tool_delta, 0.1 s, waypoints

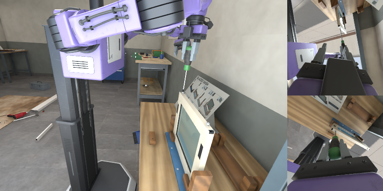R 195 58 618, -1 100 1, 65 1 -76, 30. L 226 57 875, -23 52 -82, 83 -33 -44, 55. Base. Camera 496, 2 37 93, 100 -5 0

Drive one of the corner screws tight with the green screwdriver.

R500503505501500582470 L500502500500500501500 B500500499
